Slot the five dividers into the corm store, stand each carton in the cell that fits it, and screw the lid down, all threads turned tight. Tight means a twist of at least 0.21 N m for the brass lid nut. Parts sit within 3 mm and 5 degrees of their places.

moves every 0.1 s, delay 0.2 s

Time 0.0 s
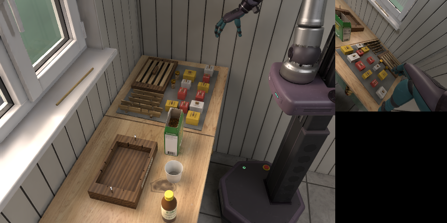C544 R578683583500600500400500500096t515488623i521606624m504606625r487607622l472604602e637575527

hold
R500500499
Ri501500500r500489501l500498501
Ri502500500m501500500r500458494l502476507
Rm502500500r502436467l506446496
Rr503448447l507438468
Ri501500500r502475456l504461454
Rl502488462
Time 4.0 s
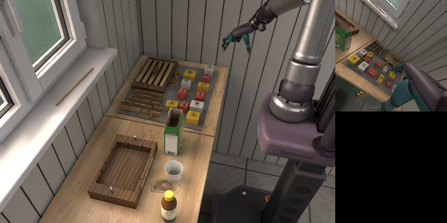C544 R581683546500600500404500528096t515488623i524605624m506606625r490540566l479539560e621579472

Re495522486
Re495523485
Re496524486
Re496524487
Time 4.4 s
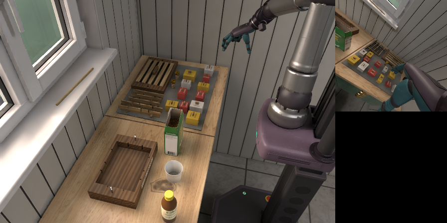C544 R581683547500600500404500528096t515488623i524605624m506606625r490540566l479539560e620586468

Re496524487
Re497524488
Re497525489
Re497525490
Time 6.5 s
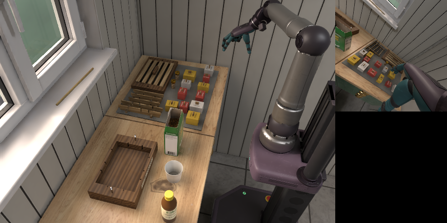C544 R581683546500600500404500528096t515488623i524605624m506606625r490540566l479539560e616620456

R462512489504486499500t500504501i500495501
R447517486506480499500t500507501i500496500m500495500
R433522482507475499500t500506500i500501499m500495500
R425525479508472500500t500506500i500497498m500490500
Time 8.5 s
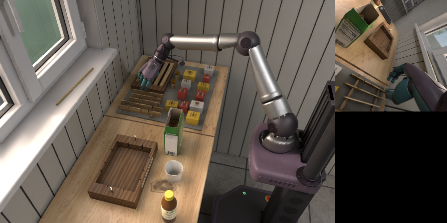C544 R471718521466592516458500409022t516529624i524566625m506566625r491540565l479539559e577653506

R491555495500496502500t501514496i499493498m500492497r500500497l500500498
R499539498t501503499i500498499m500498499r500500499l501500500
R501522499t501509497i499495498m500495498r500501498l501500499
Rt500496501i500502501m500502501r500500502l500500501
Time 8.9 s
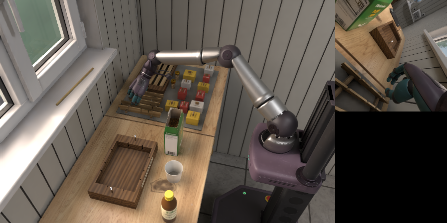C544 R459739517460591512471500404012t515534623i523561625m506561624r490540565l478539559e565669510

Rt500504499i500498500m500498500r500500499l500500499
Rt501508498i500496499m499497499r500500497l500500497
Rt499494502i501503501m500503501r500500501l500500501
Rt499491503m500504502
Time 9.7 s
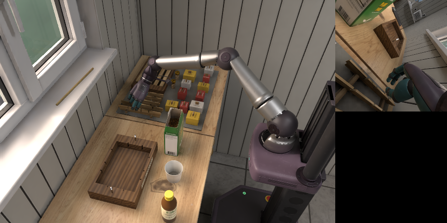C544 R459745517460591511472500404013t515533624i524562625m506562625r490540565l478539559e564672511

hold
hold
R502499499
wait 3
R501499500
hold
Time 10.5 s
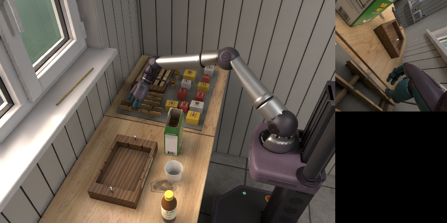C544 R459745517460591511472500404015t515532624i524562625m506562625r490540566l478539560e565672511

hold
R502502505t500501500i500499500m500499500
R503505510501501500500
R504511512t501505499i499498499m500498499r500500499l501500499
R504515510t500501500i499500500m500499500r500500501l501500500
R503518506t500504499i500498499m500498499r500500499
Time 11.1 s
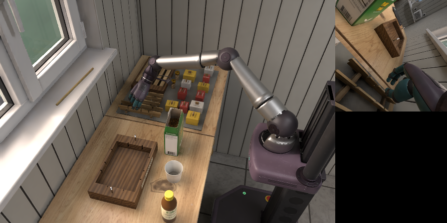C544 R460746519460591512471500404013t515533624i524561625m506561625r490540566l478539560e565673512

R502517503t500508498i500496499m500496499r500500498l500500498
R501511501t501511497i500494499m500495498r500500497l500500497
Rt501508497i499496499r500500497l501500497
Rt500492502i500503501m500503501r500500502l500500502
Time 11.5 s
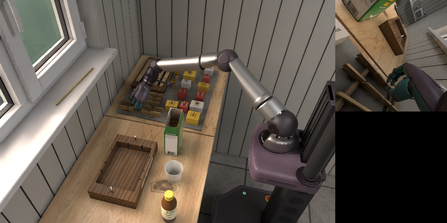C544 R460752521460591512471500404004t515539623i523558624m506558624r490540564l479539558e564676513

Rt500494502i500502501m500502501
Rt500501500i500499500m500499500r500501502l500500501
Rt501510497i499495499m500495499r500500497l500500498
Rt501513496i499494498m500494498r500500497l501500497
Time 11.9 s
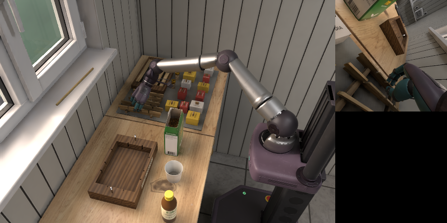C544 R460752521460591513471500404008t515536624i523559625m506559625r490540565l479539559e564676513

Rt499495502i501499501m500502501r500500501l500500501
Rt500499501i501500500m499500500
Rt500505498i500498499m499497499r500501500l500501500
Rt501513496i499494498m500494498r500500497l501500497
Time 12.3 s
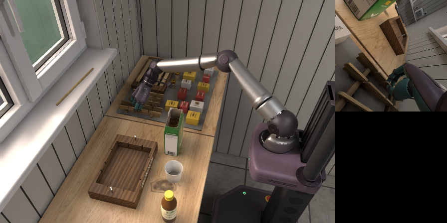C544 R460752521460591513471500404002t515539623i523557625m506557624r490540564l479539558e564676513

Rl501501497
R501498499t501510497m500495498r500500497l501500498
R501495500i499494498m499494498r500500497l500500498
R501491500t501510496l500500498
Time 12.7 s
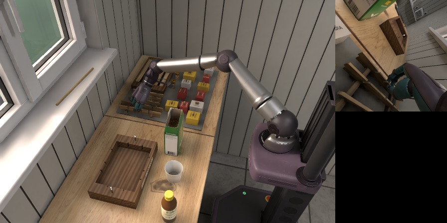C544 R460752521460591513471500404000t515541623i524556625m506556624r491540562l479540556e564676513

R501487500r499500497l500500498
R501481500
R500477500m500494497r500501498l500501498
R500478500
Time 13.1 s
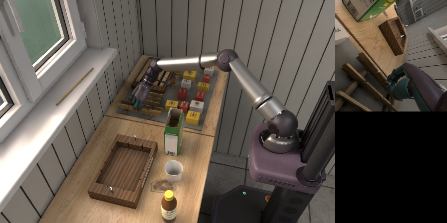C544 R460750521460591512471500404000t515541623i524555625m506555625r490540559l479540553e565675513

R501482499
R501489499r499501499l500501499
hold
R501498499
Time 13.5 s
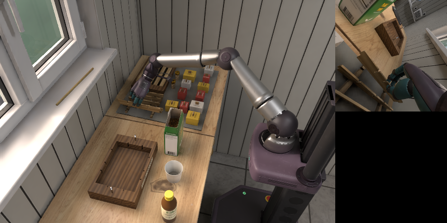C544 R460743522460591513471500404000t515541623i524555625m506555624r491541557l479541552e565673512

Rr500501499
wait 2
R500492494
R498484487
R496468475
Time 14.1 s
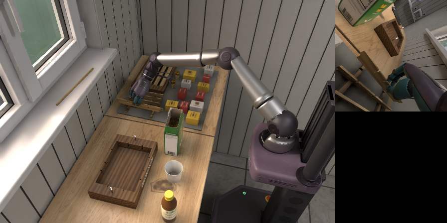C544 R460742522460591513471500404000t515541623i524555625m506555624r490542556l478542551e565672512

R494456465500502500500
R493450451500507501500
R493452440499513501500
R493465431499522501500
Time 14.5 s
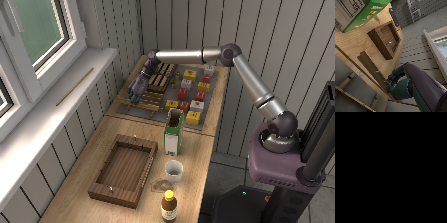C544 R458732514460591513470500405000t515541623i524555625m506555624r490542556l478542551e566666509

R492477428498529501500
R491489429498534501500
R491495432498535502500
R491497438499535502500
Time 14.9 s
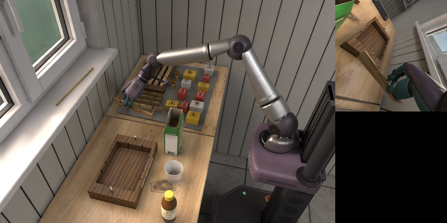C544 R455721491464591522447499415000t515541623i524555625m506555624r490542556l478542551e569650497

R492497442499533503500
R492497447500531503500e490481415
R493497450500529503500e490489415
R493498452500528502500e490498415
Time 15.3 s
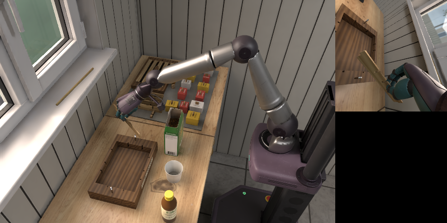C544 R452721471473591533418497443000t515541623i524555625m506555624r490542556l478542551e567637473

R492498451500528502500e491505414
R492498450501529502500e491514416
R492499446501531503500e491523415
R492501442502534503500
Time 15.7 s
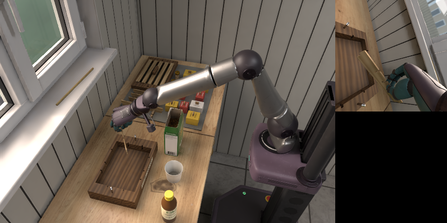C544 R450721457482591538405495468000t515541623i524555625m506555624r490542556l478542551e564635445

R492513444502532503500
R493529452502527502500
R496540468502518501500
R499539484501510501500
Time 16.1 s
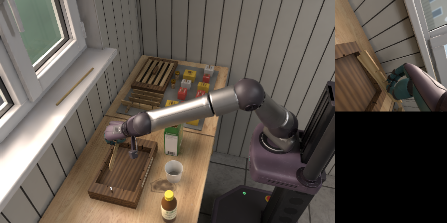C544 R447723436496590543401492508000t515541623i524555625m506554624r490542556l478542551e561644419

R501527495501504501500
R502514499
hold
R501501501m500498499r500501499
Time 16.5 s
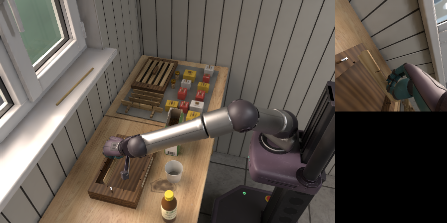C544 R446734430501590544403491520000t516544622i524554624m506552623r490542556l478542551e556655407

hold
R501499501t499497502i500498501m501499502r500498510l501497509
hold
Rt500498502i500497501
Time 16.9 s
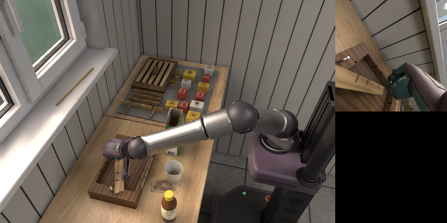C544 R446735430501590545403490520000t516545622i524553624m506552623r490543556l478542551e555656407

Ri500499500l500500502
Rt501507497i499496498m499497498r500500499l500501499
R502499500499500500500t500507497i499497498r500500498l500500498
R502500499497498499500t500497499i500505500m500506500r500500499l500500499
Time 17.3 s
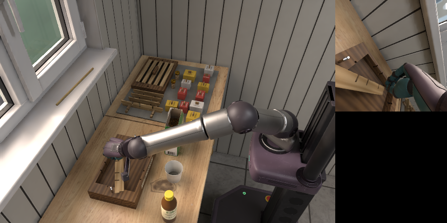C544 R446735430501590545403491520000t516541624i524552626m507551625r490540566l479539560e555656407

R503501498493496499500t499483501i501517501m500516501r500500501
R503503497488494498500t499477501i500520500m500520501l500500501
R504505495484492497500t500490501i500508500m500508500
R503506494482491495500t500489500i499510500m500511500r500500501
